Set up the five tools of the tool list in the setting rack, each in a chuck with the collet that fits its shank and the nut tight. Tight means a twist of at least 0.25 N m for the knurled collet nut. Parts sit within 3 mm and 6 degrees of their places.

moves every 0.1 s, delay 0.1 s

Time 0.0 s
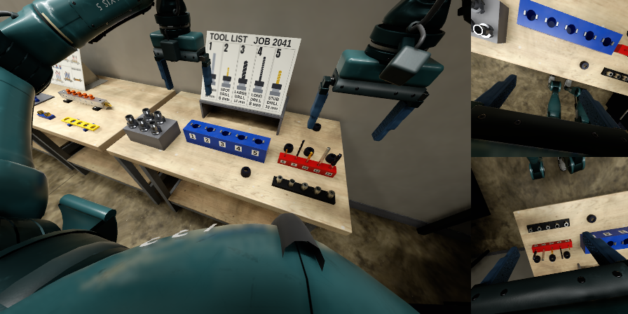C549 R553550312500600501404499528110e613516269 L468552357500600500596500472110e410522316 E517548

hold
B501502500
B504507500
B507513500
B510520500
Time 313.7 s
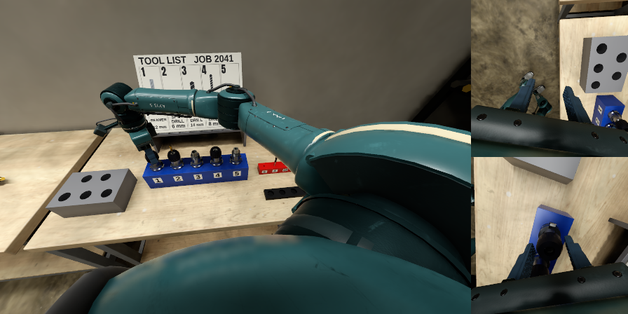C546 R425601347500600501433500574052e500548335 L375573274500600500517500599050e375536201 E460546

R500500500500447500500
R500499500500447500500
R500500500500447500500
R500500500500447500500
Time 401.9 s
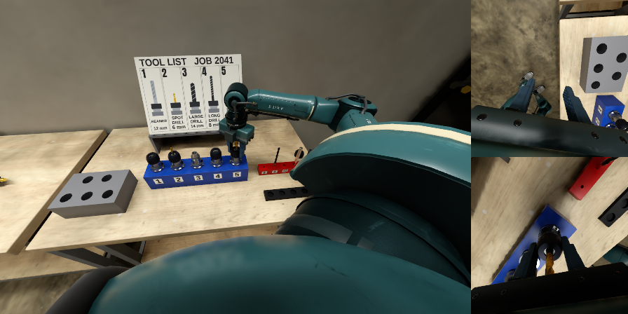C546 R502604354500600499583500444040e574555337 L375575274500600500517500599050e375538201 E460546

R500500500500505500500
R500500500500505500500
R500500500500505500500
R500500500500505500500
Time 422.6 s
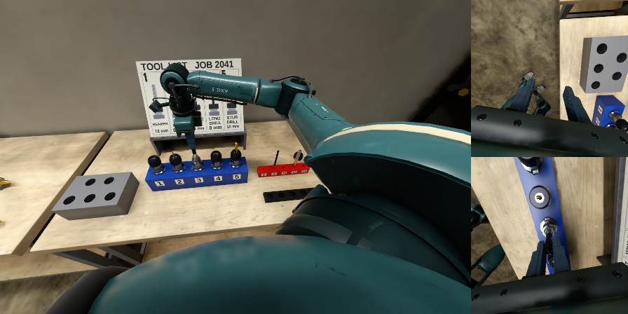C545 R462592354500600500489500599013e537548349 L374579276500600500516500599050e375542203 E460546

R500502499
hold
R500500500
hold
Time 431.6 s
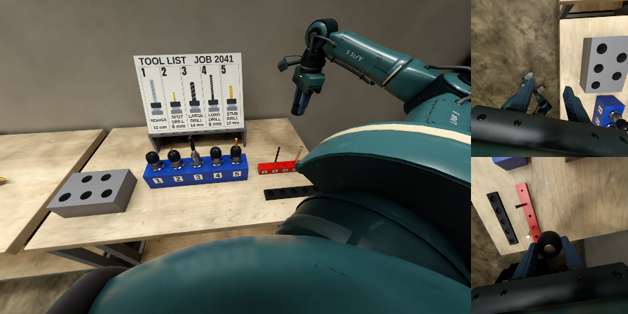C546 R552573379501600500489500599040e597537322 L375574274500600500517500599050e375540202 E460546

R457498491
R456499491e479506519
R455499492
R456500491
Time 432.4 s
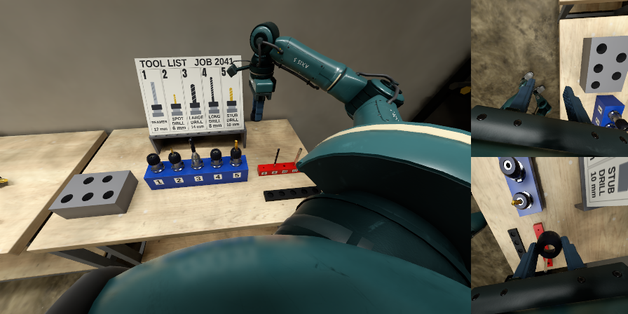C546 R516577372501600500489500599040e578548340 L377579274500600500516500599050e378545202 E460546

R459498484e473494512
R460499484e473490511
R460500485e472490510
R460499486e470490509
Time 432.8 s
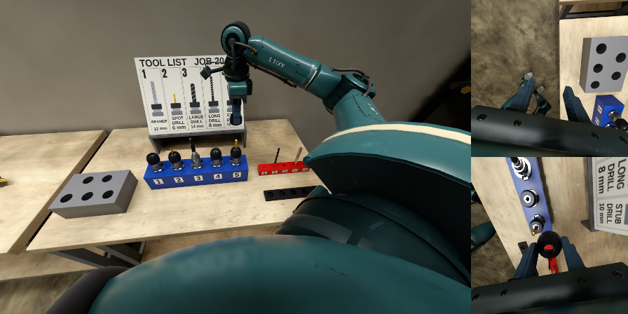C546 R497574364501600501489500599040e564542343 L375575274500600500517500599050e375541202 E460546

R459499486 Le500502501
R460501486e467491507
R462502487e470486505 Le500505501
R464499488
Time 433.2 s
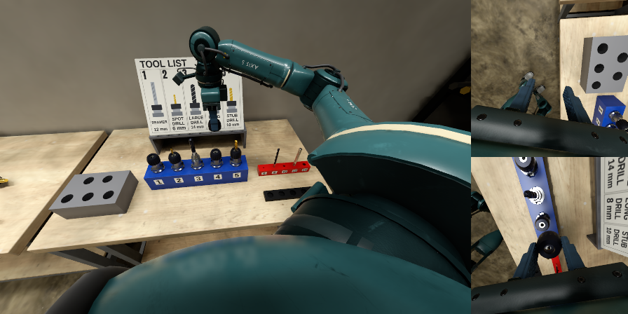C546 R481577359501600500489500599040e551541348 L377579274500600500516500599050e378544202 E460546

R467501488
R471500490
R480505493
R488508496
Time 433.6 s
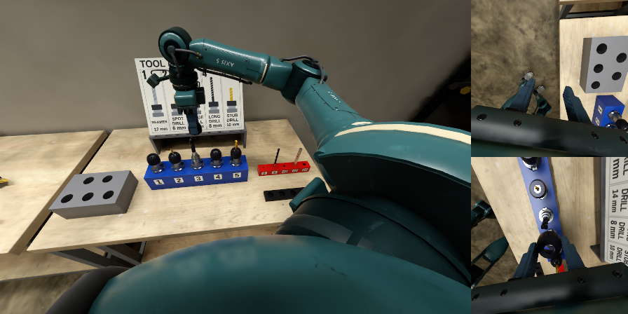C546 R467577354501600500488500599040e540540348 L377579274500600500516500599050e379545202 E460546

R494509498
R498507499
R500504499
R501501500
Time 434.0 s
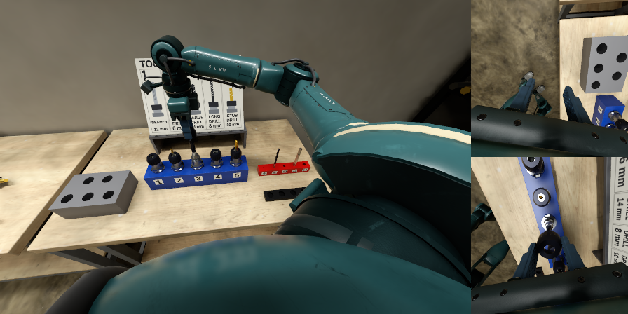C546 R465581353501600500489500599040e539542348 L377579274500600500516500599050e378545202 E460546

hold
hold
R500500500
R500501499
R500503499
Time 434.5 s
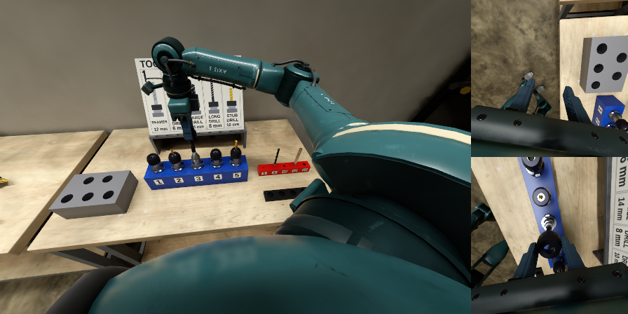C546 R465581353501600500489500599040e539542348 L377579274500600500516500599050e378545202 E460546

R500504499
R500505499
R500505500
R500505500
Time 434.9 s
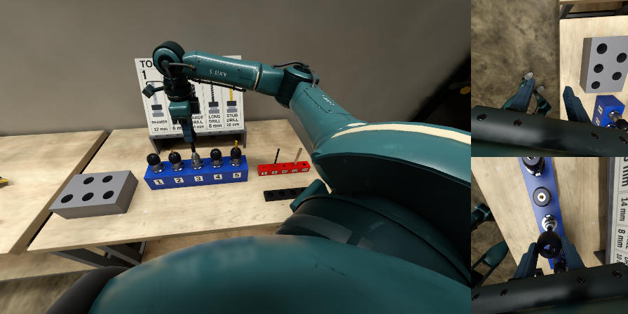C546 R465584353501600500488500599040e539543348 L377579274500600500516500599050e378545202 E460546

R500505500
R500505500
R500505500
R500505499
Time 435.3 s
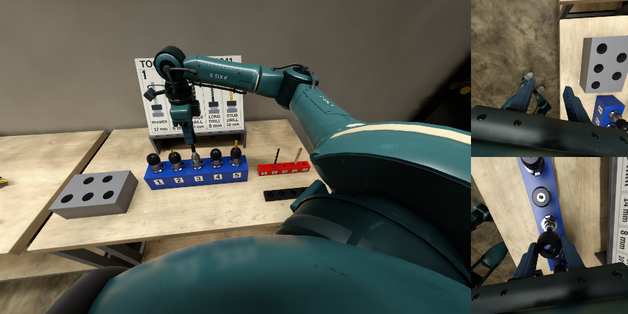C546 R465586353501600500489500599040e540544348 L377579274500600500516500599050e378545202 E460546

R500505499
R500506500
R499506500
R499505500
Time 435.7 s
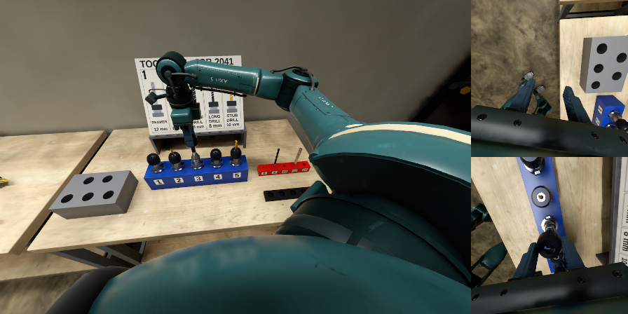C546 R465588353501600500489500599040e540545348 L377579274500600500516500599050e378545202 E460546

R500504500
R501504500
R501504500
R500505500
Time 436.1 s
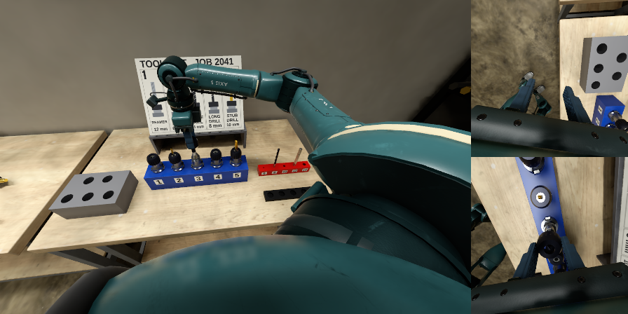C546 R465590353501600500489500599040e540546348 L377579274500600500516500599050e378545202 E460546

R500506500
R499506500
R500505499
R500505499
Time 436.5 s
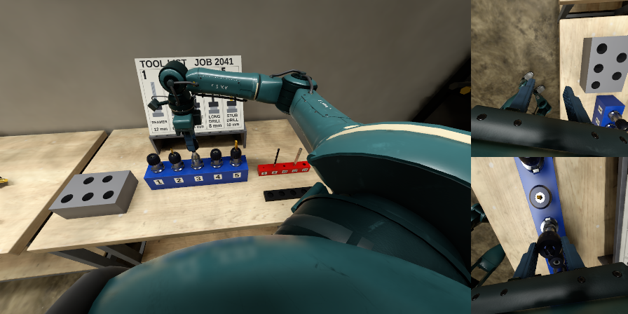C546 R465593352501600500488500599040e540547348 L377579274500600500516500599050e378545202 E460546

R500505500
R500505501
R500505500
R500505500
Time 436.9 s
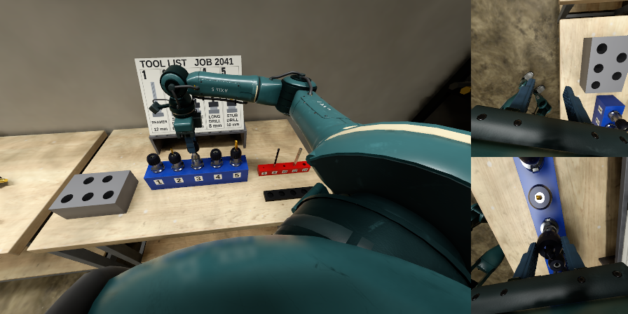C546 R465595352501600500489500599040e540548348 L377579274500600500516500599050e378545202 E460546

R500505500
R500505500
R500505500
R500505500
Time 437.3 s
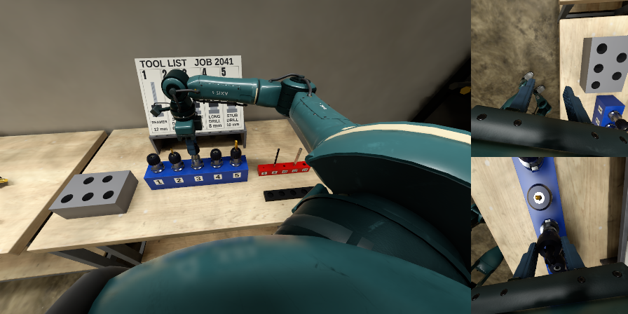C546 R465598353501600500489500599040e540549348 L377579274500600500516500599050e378545202 E460546

R500505500
R500505500
R500505500
R500505500
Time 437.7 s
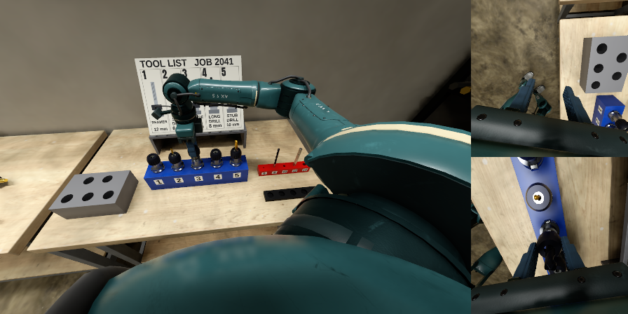C546 R465600353501600500488500599040e540550348 L377579274500600500516500599050e378545202 E460546

R500505500
R500505500
R500504500
R500503500
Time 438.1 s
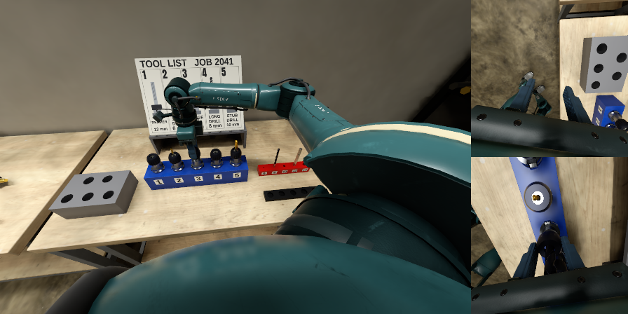C546 R465602353501600500489500599040e540551348 L377579274500600500516500599050e378545202 E460546

hold
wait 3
R501500500
R501501501
R500502501
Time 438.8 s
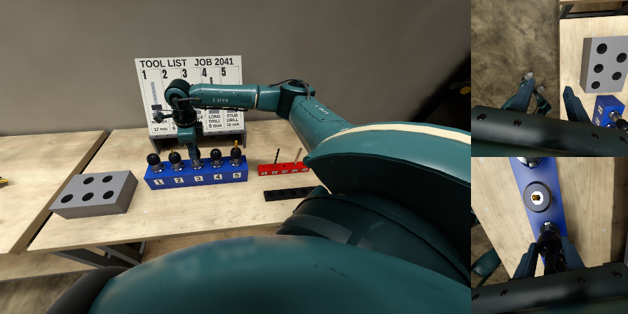C546 R465603353501600500488500599040e541551348 L377579274500600500516500599050e378545202 E460546

R500502500
R500502499
R500502500
R500502500
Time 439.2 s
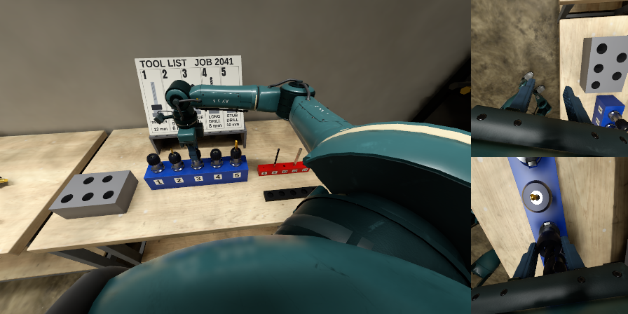C546 R465604353500600500488500599040e541552348 L377579274500600500516500599050e378545202 E460546

R500503501
R500500500
hold
hold
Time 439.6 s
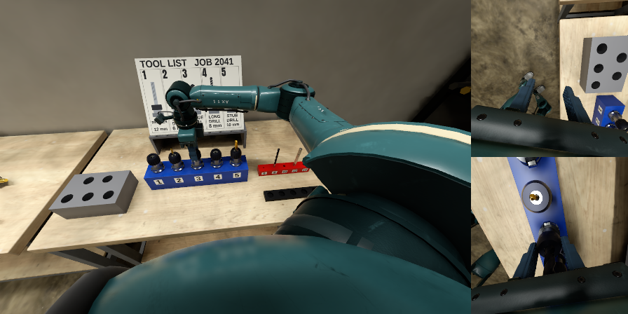C546 R465604353501600500489500599040e541552348 L377579274500600500516500599050e378545202 E460546

R500499500
hold
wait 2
R500500500500508500500
R500501500500518500500
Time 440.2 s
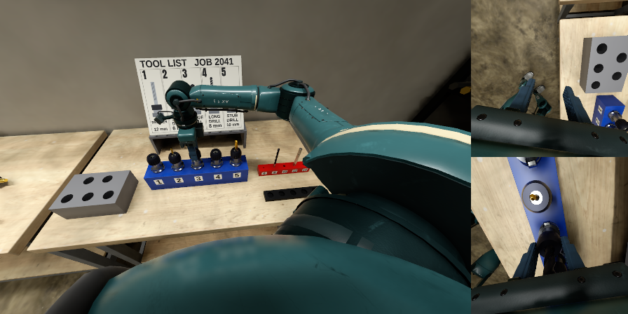C546 R465604353501600500493500600040e541552348 L377579274500600500516500599050e378545202 E460546

R500502500500530500500
R500502500500540500500
R500502500500545500500
R500502500500546500500
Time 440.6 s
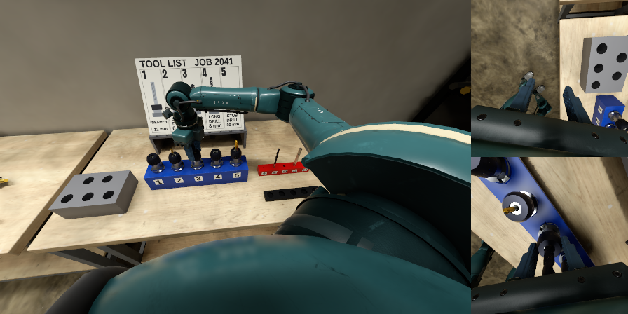C546 R466605353501600500546500589040e541553347 L377579274500600500516500599050e378545202 E460546

R500502500500546500500
R500502500500547500500
R500502501500547500500
R501502501500547500500
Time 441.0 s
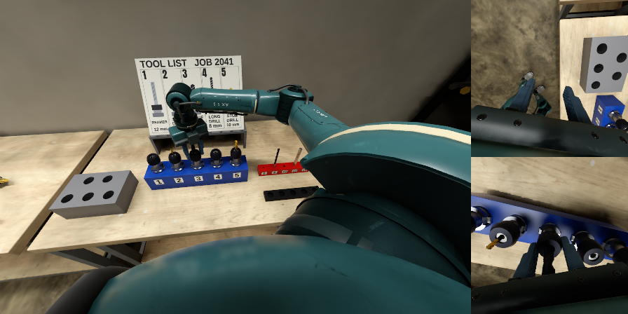C546 R467605352500600500592500539040e540555347 L377579274500600500516500599050e378545203 E460546

R501502501500547500500
R501502501500547500500
R501503501500547500500
R501502501500547500500
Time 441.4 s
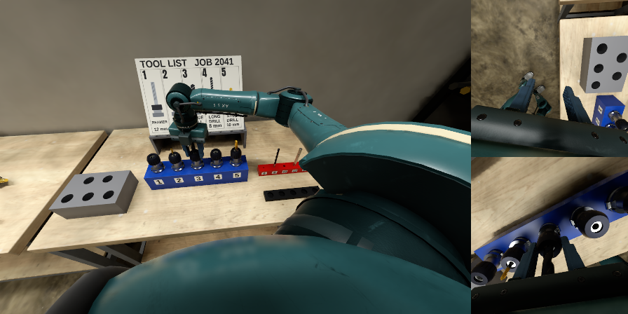C546 R467605351500600499596500471040e540557347 L377579274500600500516500599050e378545203 E460546

R501502501500547499500
R501502501500547499500
R501502501500546500500
R501503501500538500500
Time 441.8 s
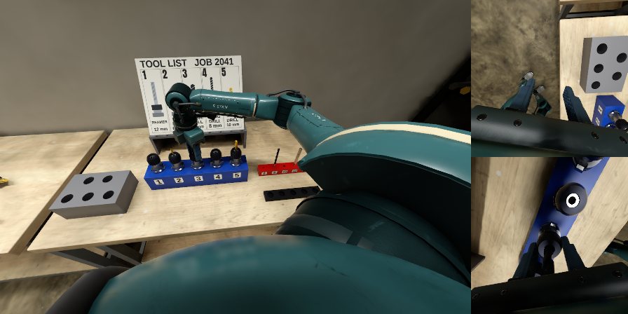C546 R466605350500600499561500421040e540558347 L377579274500600500516500599050e378545203 E460546

R501502500500528500500
R501502500500515500500
R501502500500505500500
hold
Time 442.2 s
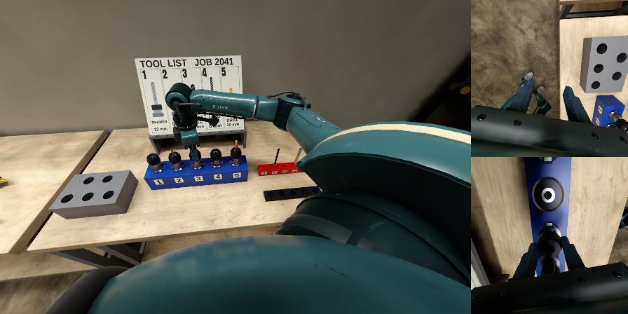C546 R466605350499600499531500405040e540559346 L377579274500600500516500599050e378545202 E460546

hold
R501500500500500500514
R501500500500498500509
R500500500500488500500
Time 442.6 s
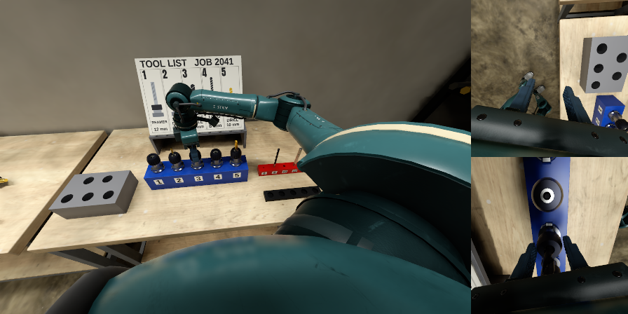C546 R466605350499600499531500405053e540559346 L377579274500600500516500599050e378545202 E460546

R500500500500476500500
R500500500500462500500
R501501500500451500500
R500501500500447500500
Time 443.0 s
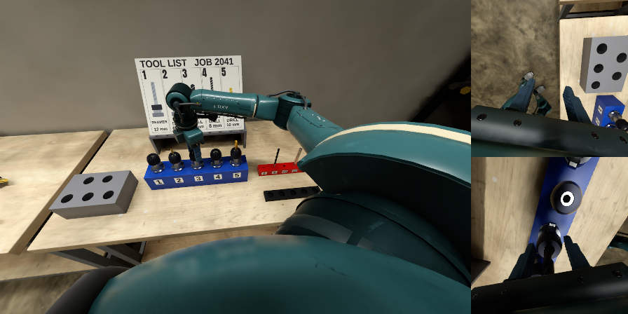C546 R467606350500600499575499434049e540558346 L377579274500600500516500599050e378545202 E460546

R500500500500446500500
R500499500500445500500
R500500500500445500500
R500500500500446500500
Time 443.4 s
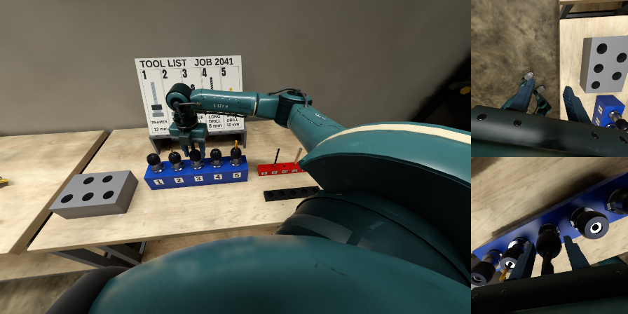C546 R467606351501600499600499509049e540556347 L377579274500600500516500599050e378545202 E460546

R500500500500446500500
R500500500500445500500
R500500500500445500500
R499500500500446501500
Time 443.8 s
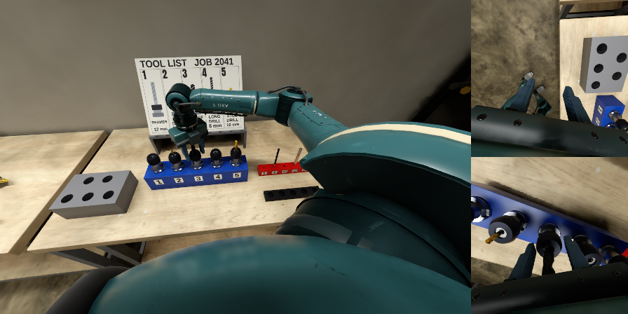C546 R466606352501600500561499579049e540555347 L377579274500600500516500599050e378545202 E460546

R499500500500446501500
R500500500500446500500
R501500500500445499500
R500500500500446500500
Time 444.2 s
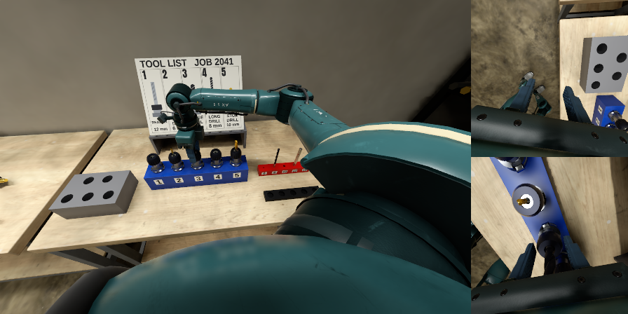C546 R465606353501600501486499599049e540554347 L377579274500600500516500599050e378545202 E460546

R499500500500445500500
R500500500500445500500
R500500500500445500500
R500500500500446500500e501494501
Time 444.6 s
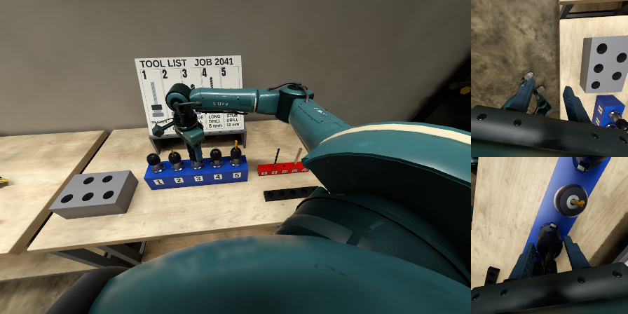C546 R464606352500600501418499557049e540553347 L377579274500600500516500599050e378545202 E460546

R500500500500446500500
R500500500500446500500
R500500500500445500500
R501500501500445500500
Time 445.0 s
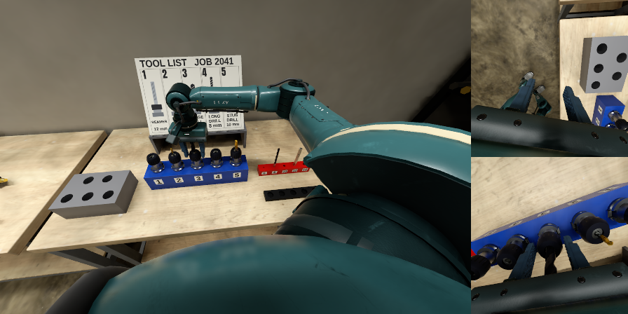C546 R464605351499600501402499480049e541551348 L377578274500600500516500599050e378545202 E460546

R501500500500446500500
R500500500500446500500
R500500500500447499500
R500500500500457499500
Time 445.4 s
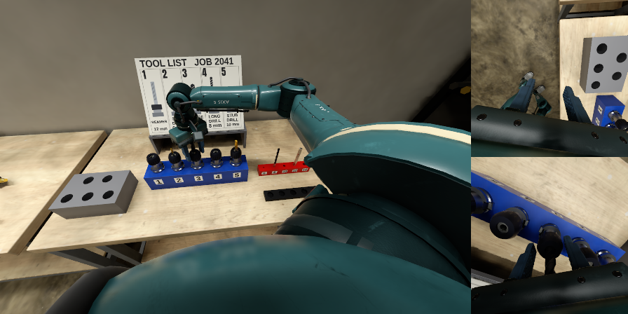C546 R465605350499600500447500415049e541550348 L377578274500600500516500599050e378545202 E460546

R499500500500469500500
R499500500500483500500
R500500500
hold
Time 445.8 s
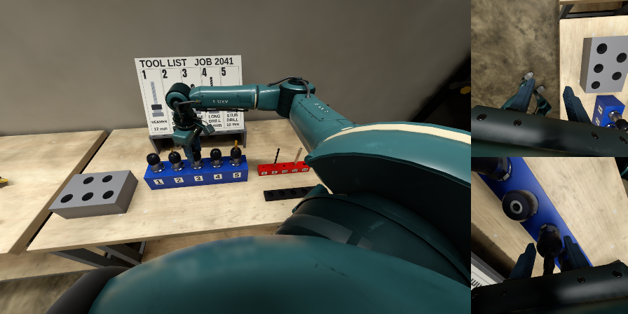C546 R465605350500600500474500403049e540550348 L377578274500600500516500599050e378545202 E460546

R500500500500501500495
hold
hold
R500500500500500500495
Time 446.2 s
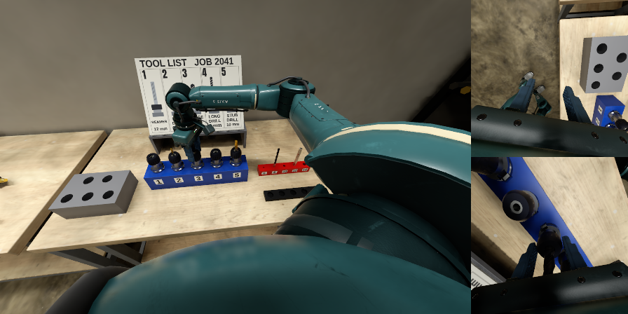C546 R465605350500600500473500404044e540550348 L377578274500600500516500599050e378545202 E460546

hold
R500500500500500500495
hold
R500500500500500500495
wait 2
R500500500500510500500
R500500500500523500500
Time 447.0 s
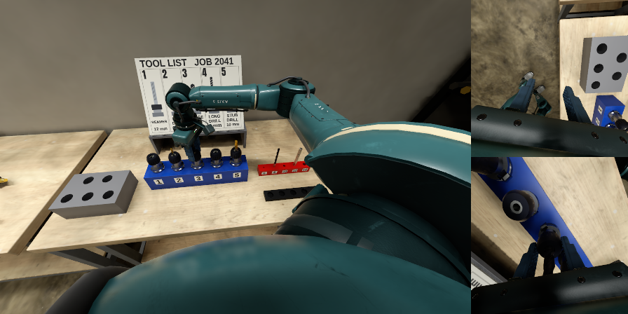C546 R465605350500600500472500404040e540550348 L377578274500600500516500599050e378545202 E460546

R501500500500536500500
R501500500500543500500
R501500500500536500500
R501500500500524500500
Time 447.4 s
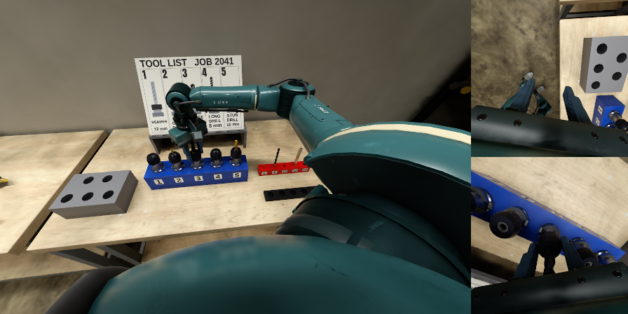C546 R464605350499600500424500435040e541551348 L377578274500600500516500599050e379545202 E460546

R500500500500519500500
R500500500500517500500e500497500
R500500500500517500500
R501500500500519500500
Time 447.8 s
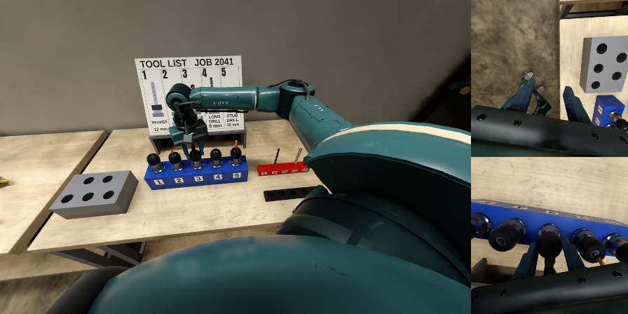C546 R464606350499600500409499458040e541551348 L377579274500600500516500599050e378545202 E460546

R501500500500531500500
R500500500500544500500
R500500500500550500500
R500500500500551500500
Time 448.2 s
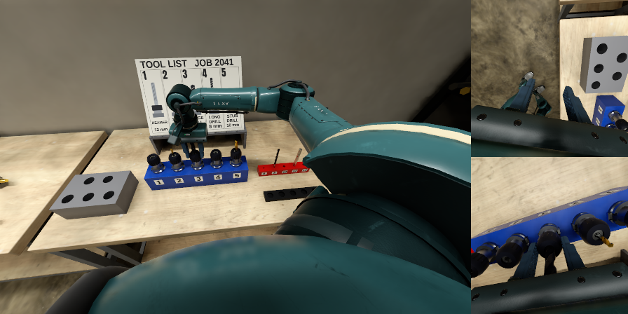C546 R464606351500600500401500515040e541552347 L377579274500600500516500599050e379545202 E460546

R500500500500551500500
R500500500500551500500
R500500500500551500500
R500500500500551500500
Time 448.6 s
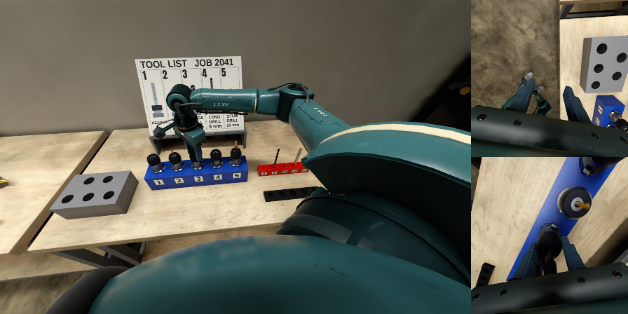C546 R464606352500600501439500579040e541554347 L377579274500600500516500599050e378545202 E460546

R500500500500552500500
R500500500500552500500
R500500500500551500500e500499500
R500500500500551500500
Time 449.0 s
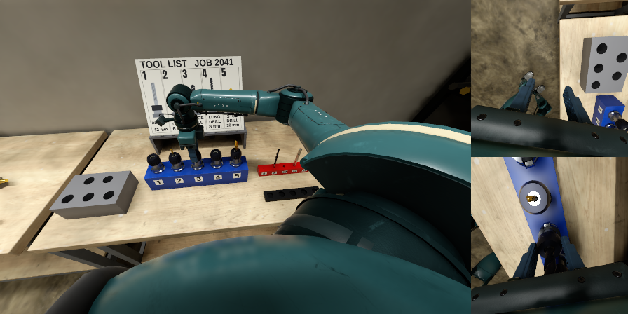C546 R465606353500600500502500600040e541555347 L377579274500600500516500599050e378545202 E460546

R501500500500551500500
R501500500500551500500
R500500500500552500500
R500500500500552500500
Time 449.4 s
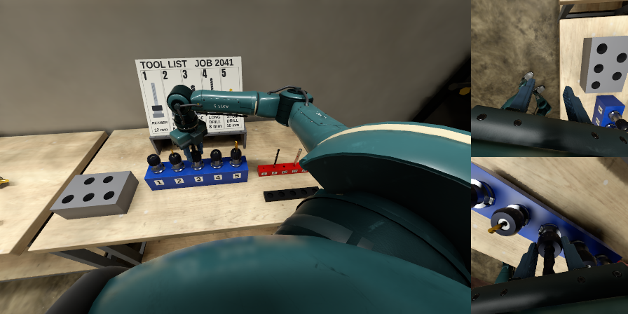C546 R467607352500600500576500564040e541556347 L377580274500600500516500599050e379545202 E460546

R500500500500552500500
R500500500500552500500
R500500500500552500500
R500500500500551500500
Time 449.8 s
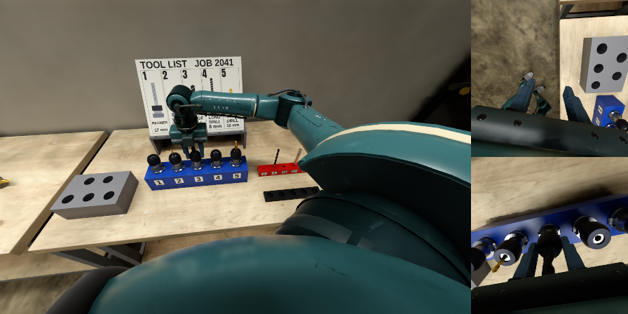C546 R467607351500600500600500493040e540558346 L377580274500600500516500599050e378545202 E460546

R500500500500551500500
R500500500500551500500e500501501
R500500500500551500500
R500500500500550500500
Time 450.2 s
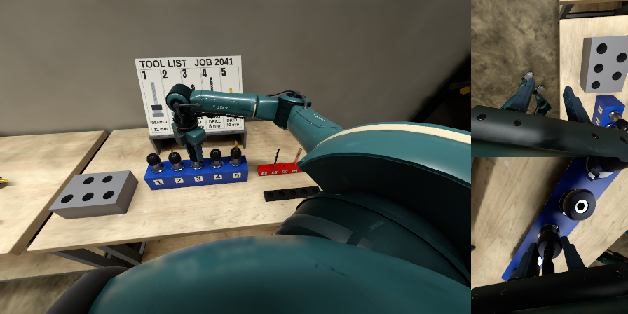C546 R467606350500600499574500433040e540558346 L377579274500600500516500599050e378545202 E460546

R500500499500541500500
R500500499500529500500
R500500499500516500500
hold
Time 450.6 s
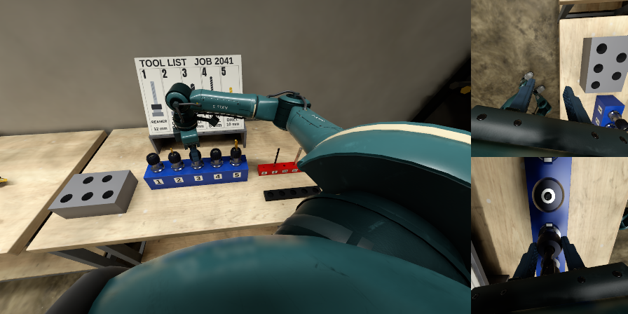C546 R464603349500600500527500404040e538556345 L375576274500600500517500599050e375542202 E460546

hold
R500500500500500500514
R500500500500500500509
hold
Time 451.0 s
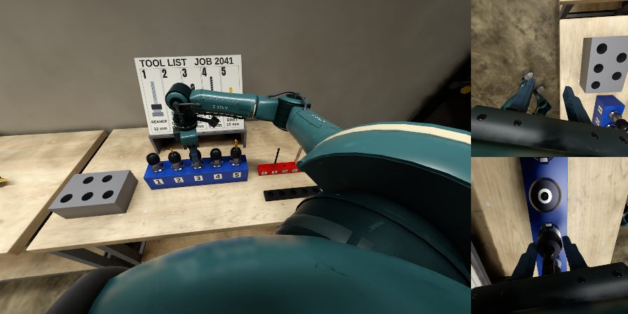C546 R464603349500600500526500404049e538556345 L375576274500600500517500599050e375542202 E460546

hold
R500500500500498500500
R500500500500489500500
R500500501500478500500
R500500501500465500500
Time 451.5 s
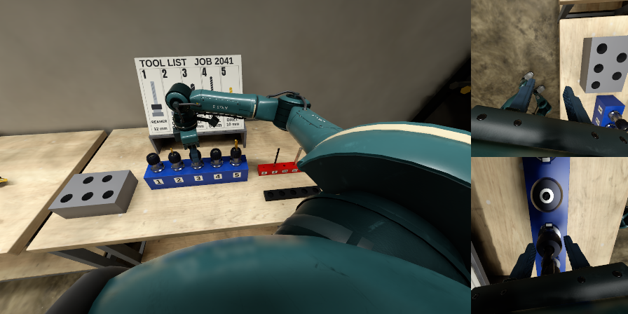C546 R464603349500600500537500407049e538556345 L375576274500600500517500599050e375542202 E460546

R500500500500455500500
R500500500500450500500
R500500500500449500500
R500500500500448500500
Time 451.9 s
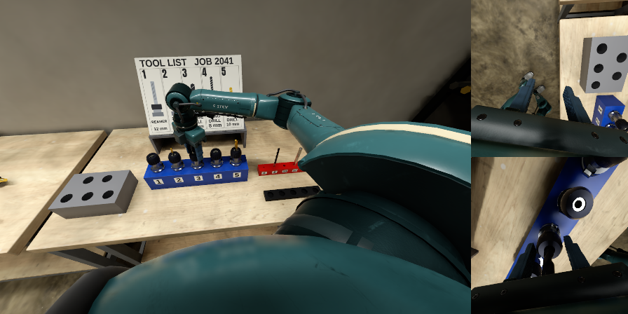C546 R465603350500600499587500450049e538555345 L375576274500600500517500599050e375542202 E460546

R500500500500449500500
R500500500500449500500
R500500500500448500500
R500499500500448500500
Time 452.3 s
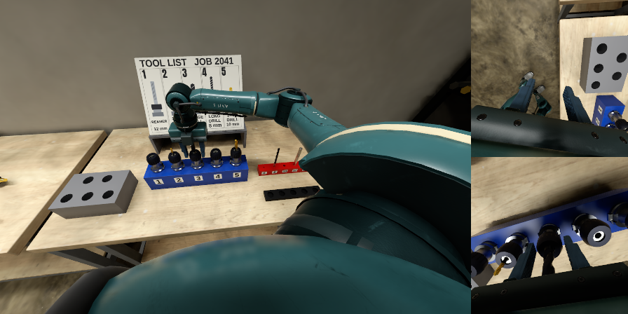C546 R465603351501600500597499524049e538553346 L375576274500600500517500599050e375542202 E460546

R500499500500449500500
R500500500500449500500
R500500500500449500500e501494501
R500500500500449500500
